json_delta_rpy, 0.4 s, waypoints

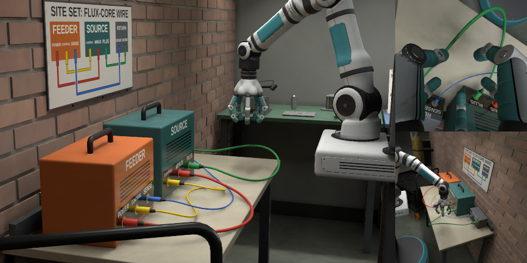R 450 -250 1004, 1 0 -100, 43 90 0, 70, tips 0 -43 147, 41 -13 147, 25 35 147, -26 35 146, -41 -13 147. Base. Camera 58 1760 1359, 27 -94 -20, -96 -28 1

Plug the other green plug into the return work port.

{"arm": {"position": {"x": -9.5, "y": 3.3, "z": 4.3}, "rotation": {"roll": 0.1, "pitch": 0.5, "yaw": 0.1}, "grip": 0.45, "thumb": {"thumb_x": 0.0, "thumb_y": 0.3, "thumb_z": -0.1}, "index": {"index_x": -0.2, "index_y": -0.3, "index_z": 0.4}, "middle": {"middle_x": 0.3, "middle_y": 0.2, "middle_z": 0.1}, "ring": {"ring_x": -0.6, "ring_y": 0.1, "ring_z": 0.6}, "little": {"little_x": 0.1, "little_y": 0.0, "little_z": 0.1}}, "base": {"forward": 0.1, "left": 0.0, "turn_left": 0.0}}
